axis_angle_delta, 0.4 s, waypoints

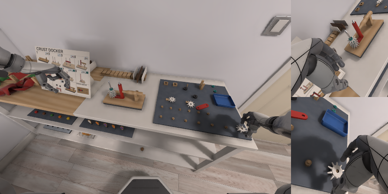R 393 -500 35, 0 0 -100, 91 -41 0, 29, tips 15 19 122, 16 82 124, 7 47 80, -11 44 71. L 511 406 204, 0 0 -100, -78 62 0, 30, tips 15 -28 135, 26 -74 136, 7 -74 135, -11 -44 71. Base. Head 0 46. Camera 133 0 529, 70 0 -72, 0 -100 0

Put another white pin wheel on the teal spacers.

right position: 0.1 -0.1 -1.4; gripper: 2.9; thumb: 0.0 0.0 0.0; index: -0.1 0.0 0.0; middle: 0.0 0.0 -0.1; ring: 0.0 0.0 -0.1
left position: 0.0 0.0 0.0; rotation: -1.00 0.06 -0.02 0.1; gripper: 3.0; thumb: 0.0 0.0 0.0; ring: 0.0 0.0 0.0
base: 0.0 0.0 0.0
head: 0.1 0.0
